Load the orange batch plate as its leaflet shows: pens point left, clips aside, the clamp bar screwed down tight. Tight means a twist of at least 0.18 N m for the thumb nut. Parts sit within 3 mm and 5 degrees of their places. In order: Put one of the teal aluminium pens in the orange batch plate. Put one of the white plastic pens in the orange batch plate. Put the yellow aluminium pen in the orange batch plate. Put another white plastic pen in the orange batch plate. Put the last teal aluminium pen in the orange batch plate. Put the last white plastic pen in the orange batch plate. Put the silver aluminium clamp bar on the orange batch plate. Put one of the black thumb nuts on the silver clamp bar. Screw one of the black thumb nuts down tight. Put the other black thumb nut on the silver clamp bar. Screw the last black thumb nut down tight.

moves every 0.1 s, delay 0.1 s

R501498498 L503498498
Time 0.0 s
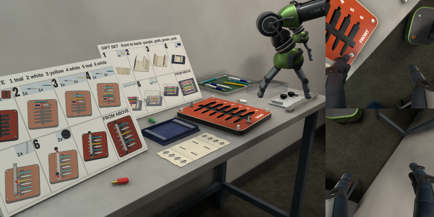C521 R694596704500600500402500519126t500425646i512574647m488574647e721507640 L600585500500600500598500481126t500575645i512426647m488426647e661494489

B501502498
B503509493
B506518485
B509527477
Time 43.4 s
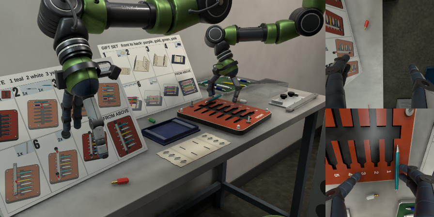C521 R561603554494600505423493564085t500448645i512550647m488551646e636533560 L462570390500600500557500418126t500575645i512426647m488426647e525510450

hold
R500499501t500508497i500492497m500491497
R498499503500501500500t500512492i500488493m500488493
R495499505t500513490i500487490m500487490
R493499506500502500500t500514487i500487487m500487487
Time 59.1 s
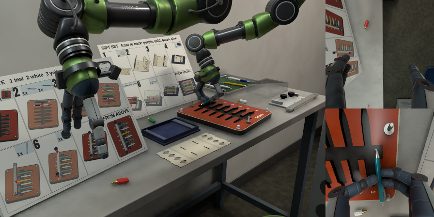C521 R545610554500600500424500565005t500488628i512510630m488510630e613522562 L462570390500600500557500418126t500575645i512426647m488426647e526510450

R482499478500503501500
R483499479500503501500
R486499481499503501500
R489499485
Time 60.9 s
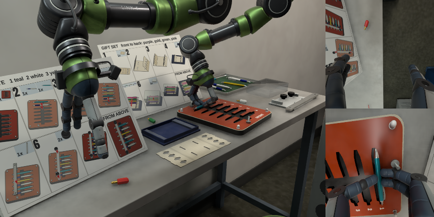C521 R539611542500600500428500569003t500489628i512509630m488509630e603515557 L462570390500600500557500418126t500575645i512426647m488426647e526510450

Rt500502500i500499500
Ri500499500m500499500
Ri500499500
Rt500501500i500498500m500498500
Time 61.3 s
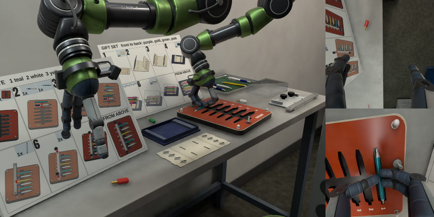C521 R539611541500600500428500569000t500491628i512507629m488508630e604516557 L462570390500600500557500418126t500575645i512426647m488426647e526510450

Rt500501500
hold
Rt500501500i500499500m500499500
Rt500501500i500499500m500499500
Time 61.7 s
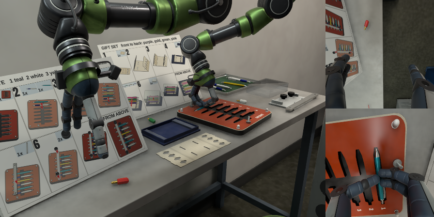C521 R539611541500600500428500569000t500492628i512506629m488506629e604516557 L462570390500600500557500418126t500575645i512426647m488426647e526510450

Rt500501500i500499500
Rt500501500i500499500m500499500
R501491500t500499500i500501500m500501500
R501481500t500494501i500507501m500507501
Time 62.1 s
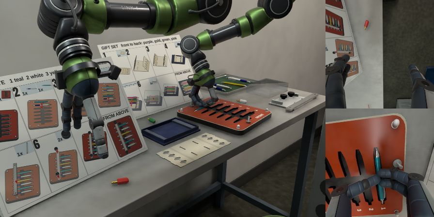C521 R539611541500600500428500569000t500492628i512505629m488505629e604516557 L462570390500600500557500418126t500575645i512426647m488426647e526510450

R506473505500505502500t500490502i500512501m500511501
R513471513501511503500t500490502i500511501m500511501
R523476524501518503500
R529482532500522502500t500497500
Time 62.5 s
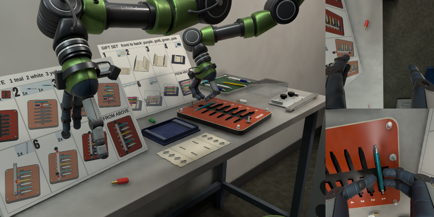C521 R540603543498600500432499573016t500483630i512515630m488515630e611521558 L462570390500600500557500418126t500575645i512426647m488426647e526510450

R532488537500523500500
R532492540499524499500i500501500
R530495541499524498500
R527497544499524496500
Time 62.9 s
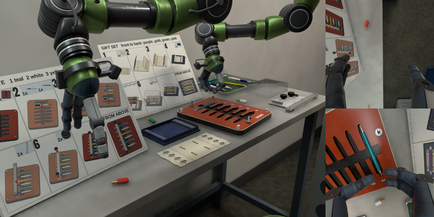C521 R550599555498600500452499588019t500481629i512517631m488518631e626529562 L462570390500600500557500418126t500575645i512426647m488426647e526510450

R525498544500524496500
R523498545500524496500
R521498545500524497500
R519498545500524497500
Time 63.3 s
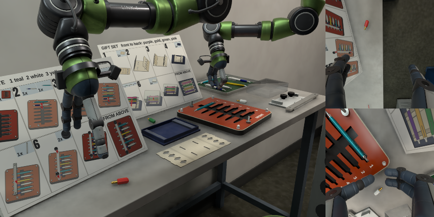C521 R557599568502600499476501597020t500481629i512518631m488518631e635532565 L462570390500600500557500418126t500575645i512426647m488426647e525510450

R518499546501524498500
R517499547501524499500
R516500548501524499500
R516500548501524500500
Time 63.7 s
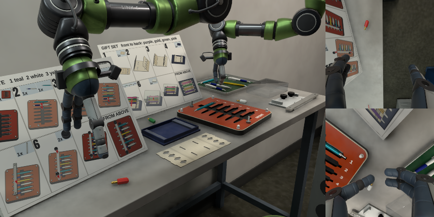C521 R562598582504600499502501600020t500481629i512518631m488518631e640533568 L462570390500600500557500418126t500575645i512426647m488426647e525510450

R515500547501524500500
R515500547501524501500
R515500548502524502500
R514499548502524503500
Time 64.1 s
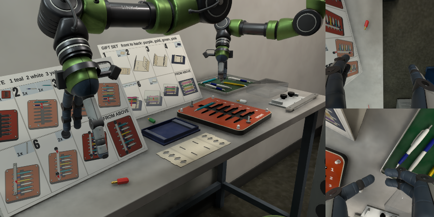C521 R567599597503600498528501596020t500481629i512518631m488518631e643534570 L462570390500600500557500418126t500575645i512426647m488426647e525510450

R511502549502524503500
R508506548502524503500
R504514549501524502500
R500522550501524501500
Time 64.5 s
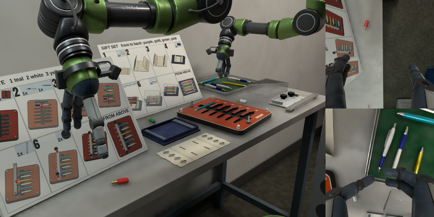C521 R570600612500600499551501586020t500481629i512518631m488518631e645534573 L462570390500600500557500418126t500575645i512426647m488426647e525510450

R498525547501521500500
R497524540501518500500
R498516528501512500500
hold
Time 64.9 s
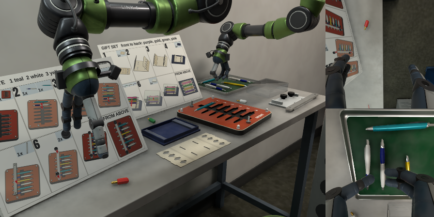C521 R569607626500600499569501572020t500481629i512518631m488518631e642532579 L462570390500600500557500418126t500575645i512426647m488426647e525510450

R501503506
hold
hold
hold
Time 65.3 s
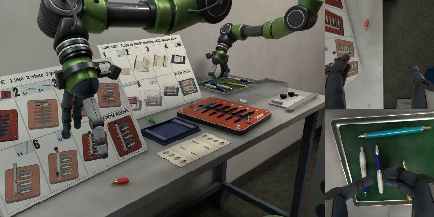C521 R569609629500600500572500569020t500481629i512518631m488518631e640531582 L462570390500600500557500418126t500575645i512426647m488426647e525510450

R500504501
R498509501
R498513500500501500500
R500514499
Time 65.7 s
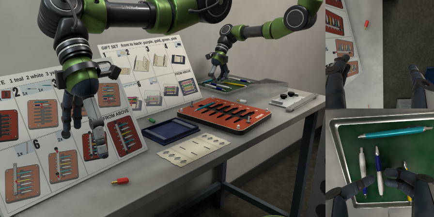C521 R568610629500600500572500569020t500481629i512518631m488518631e640531582 L462570390500600500557500418126t500575645i512426647m488426647e525510450

R501514499
R502512499
R501510500
R501507500
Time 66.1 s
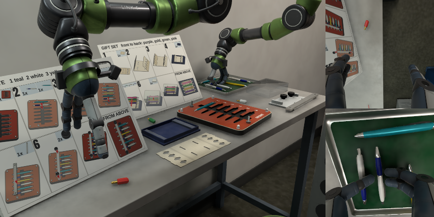C521 R568615629500600500572500569020t500481629i512518631m488518631e639530583 L462570390500600500557500418126t500575645i512426647m488426647e525510450

R501504500
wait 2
Rt500499501
hold
Rt500498502
Rt500502502i500496500m500496500
Rt500504501i500495500m500495500
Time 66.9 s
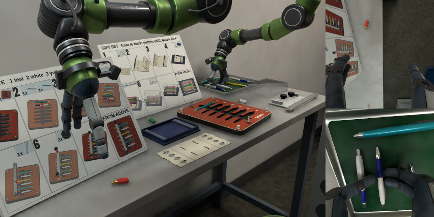C521 R568616629500600500573500569019t500482628i512518631m488518631e638530584 L462570390500600500557500418126t500575645i512426647m488426647e525510450

Ri500495500m500495500
Rt500504500i500495500m500495500
Rt500504501i500495500m500495500
Rt500504501i500495500m500495500
